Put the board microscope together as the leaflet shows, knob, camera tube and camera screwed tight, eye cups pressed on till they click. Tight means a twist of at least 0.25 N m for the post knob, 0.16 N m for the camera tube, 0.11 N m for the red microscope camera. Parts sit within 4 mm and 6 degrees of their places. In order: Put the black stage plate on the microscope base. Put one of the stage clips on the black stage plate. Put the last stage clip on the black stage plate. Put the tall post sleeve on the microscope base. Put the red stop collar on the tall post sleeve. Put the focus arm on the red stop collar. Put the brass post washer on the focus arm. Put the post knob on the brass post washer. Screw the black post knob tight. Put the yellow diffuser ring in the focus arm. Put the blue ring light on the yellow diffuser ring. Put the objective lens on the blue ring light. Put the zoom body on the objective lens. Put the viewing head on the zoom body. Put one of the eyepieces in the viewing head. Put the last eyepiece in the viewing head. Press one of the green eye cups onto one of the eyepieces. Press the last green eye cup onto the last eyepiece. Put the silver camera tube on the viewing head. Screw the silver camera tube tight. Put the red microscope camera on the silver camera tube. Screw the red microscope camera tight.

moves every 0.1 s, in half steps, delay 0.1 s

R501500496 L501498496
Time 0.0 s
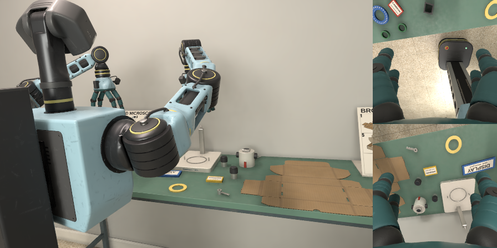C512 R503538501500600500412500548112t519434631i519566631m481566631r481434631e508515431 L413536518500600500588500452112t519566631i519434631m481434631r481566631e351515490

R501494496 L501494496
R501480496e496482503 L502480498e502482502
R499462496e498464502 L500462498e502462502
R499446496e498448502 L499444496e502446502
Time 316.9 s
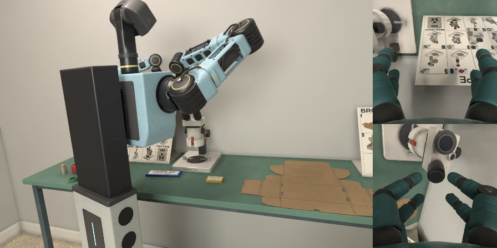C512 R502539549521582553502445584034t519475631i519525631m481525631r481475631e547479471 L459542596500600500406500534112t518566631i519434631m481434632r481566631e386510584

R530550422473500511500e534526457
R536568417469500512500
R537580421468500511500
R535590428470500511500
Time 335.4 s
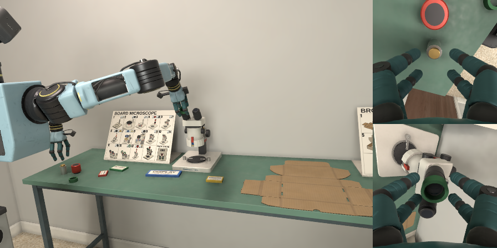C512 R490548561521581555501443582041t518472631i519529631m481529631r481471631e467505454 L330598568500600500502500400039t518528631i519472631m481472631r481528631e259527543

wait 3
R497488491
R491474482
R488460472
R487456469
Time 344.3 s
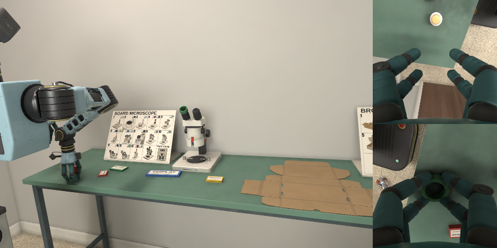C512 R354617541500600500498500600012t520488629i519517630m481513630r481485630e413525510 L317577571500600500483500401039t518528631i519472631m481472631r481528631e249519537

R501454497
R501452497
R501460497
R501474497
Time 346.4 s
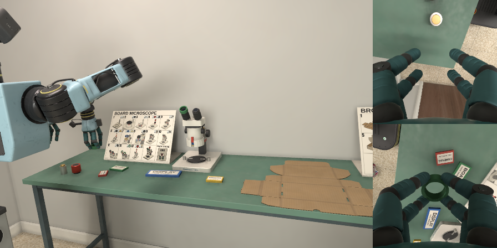C512 R388579543505599515499485599014t520486629i519516630m481515630r481485630e443500494 L317577571500600500483500401039t518528631i519472631m481472631r481528631e248519537

R618456503513502493500i502472485m502473485r502528484e564488422
R618456503513504493500i502472485m502473485r502528484e557494422
R616456504513504495500i502472485m502473485r502528484e552498420
R616456504513502495500t498515494i502472485m502473485r502528484
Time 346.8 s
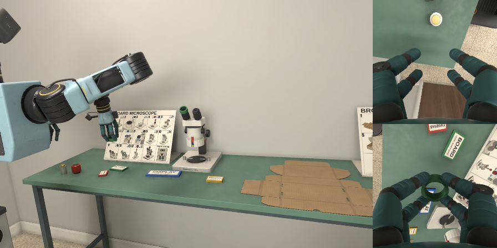C512 R409571544508597523500477597014t520486629i519516630m481515630r481485630e455497480 L317577571500600500483500401039t518528631i519472631m481472631r481528631e248519537

R615456502513502495500i502472485m502473485r502528484
R615456502513502493500i502472485m502473485r502529484
R615456502513502493500i502472485m502473485r502529484
R616456504513502493500i502472485m502473485r502529484
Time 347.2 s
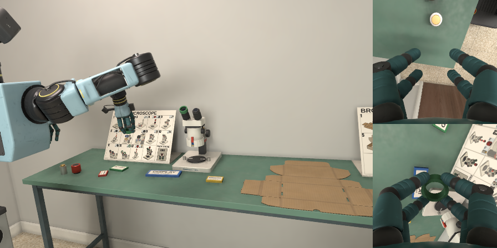C512 R429563545510595531500469595014t520486630i519516630m481515630r481485630e463499465 L317577571500600500483500401039t518528631i519472631m481472631r481528631e248519537

R616456504513504495500i502472485m502473485r502529484e519516440
R616456504515504495500i502472485m502473485r502529484e514512444
R615456502515502495500i502472485m502473485r502529484
R613456502513502493500i503472485m503473485r502529484
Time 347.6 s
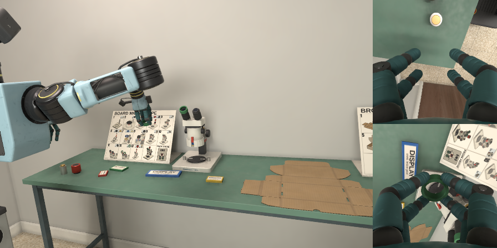C512 R450555546513591539501461592014t520486630i519516630m481515630r481485630e467502453 L317577571500600500483500401039t518528631i519472631m481472631r481528631e249519537

R613456502513502493500i503472485m503473485r503529484
R614456504513504493500i503472485m503473485r503529484
R614456504515504495500i503472485m503473485r503529484 L499500498
R613456502515502495500i503472485m503473485r503529484
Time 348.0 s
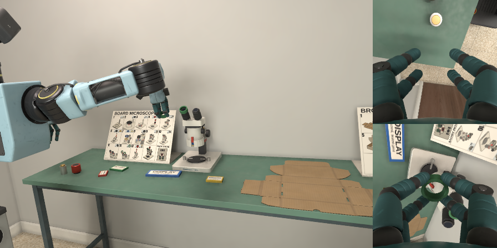C512 R470548547516588545500454589014t520486630i519516630m481515630r481485630e468505446 L317577571500600500483500401039t518528631i519472631m481472631r481528631e249519537

R613456502515502495500t497516494i503472485m503473485r503529484e500500489
R611456503513502495500i503472485m503473485r503529484
R608464506513502495500i503472485m503473485r503529484
R599476510513502495500t498516493i503472485m503473485r503529484
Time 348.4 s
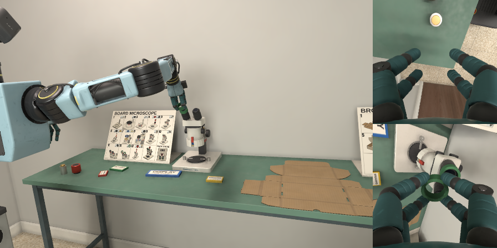C512 R491540548518583552500447585014t519485630i519516630m481515630r481485630e469506444 L317577571500600500483500401039t518528631i519472631m481472631r481528631e249519537

R574502516i503472485m503473485r503529484
R545524518505502496500i503472485m503473485r503529484
R518526515i503472485m503473485r503529484
Ri503472485m503473485r503529484
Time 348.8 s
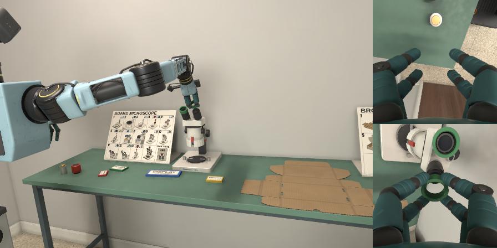C512 R503541551519581556500443582014t519485630i519516630m481515630r481485630e468506448 L317577571500600500483500401039t518528631i519472631m481472631r481528631e249519537

Ri503472485m503473485r503529484
Ri503472485m503473485r503529484
Ri503472485m503473485r503529484
Ri503472485m503473485r503529484
Ri503472485m504473485r503529484
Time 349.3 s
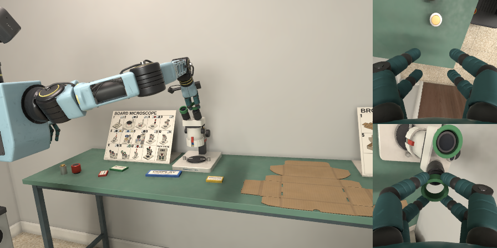C512 R504542552520580556500443582014t519485630i519516630m481515630r481485630e469507448 L317577571500600500483500401039t518528631i519472631m481472631r481528631e249519537

R496498499i504472485m504473485r503529484
R494498500i504472485m504473485r504529484
Ri504472485m504473485r504529484
Ri504472485m504473485r504529484
Ri504472485m504473485r504529484
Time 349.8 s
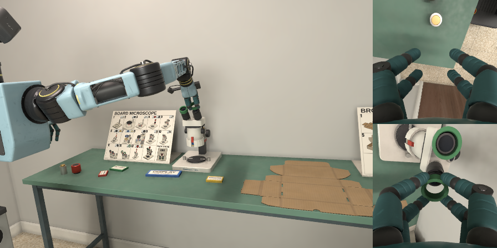C512 R503542552520580556500443582014t519485630i519516630m481515630r481485630e468507448 L317577571500600500483500401039t518528631i519472631m481472631r481528631e249519537

Ri504472485m504473485r504529484
Ri504472485m504473485r504529484
R498502501i504472485m504473485r504529484
R501512508t497516493i504472485m504473485r504529484
R503520514498500501500i504472485m504473485r504529484
R503522516i504472485m504473485r504529484
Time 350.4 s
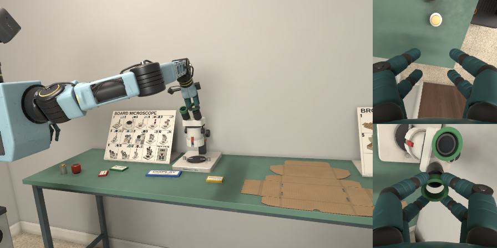C512 R503543553520580556500443582014t519485630i519516630m481515630r481485630e468507449 L317577571500600500483500401039t518528631i519472631m481472631r481528631e249519537

R503520514i504472485m504473485r504529484
R504516511i504472485m504473485r504529484
R503512508i504472485m504473485r504529484
Ri504472485m504472485r504529484
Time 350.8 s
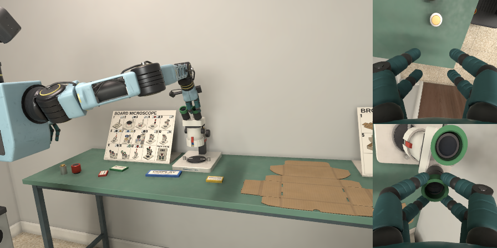C512 R504547556519581555500443582014t519485630i519516630m481515630r481485630e468507452 L317577571500600500483500401039t518528631i519472631m481472631r481528631e249519537

Ri504472485m504472485r504529484
Ri504472485m504472485r504529484
Ri504472485m504472485r504529484
Ri504472485m504472485r504529484
R497502499i504472485m504472485r504529484
R495494493i504472485m504472485r504529484
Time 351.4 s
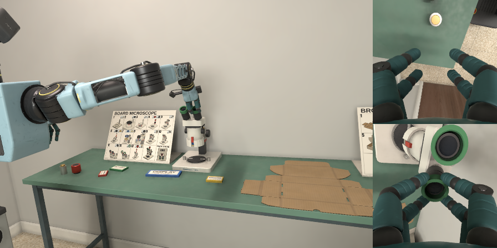C512 R504547556520581556500443582014t519485630i519516630m481515630r481485630e468507453 L317577571500600500483500401039t518528631i519472631m481472631r481528631e249519537

R495488491i504472484m504472484r504529483
Ri504472485m504472485r504529484
Ri504472485m504472485r504529484
R496494495i504472485m504472485r504529484
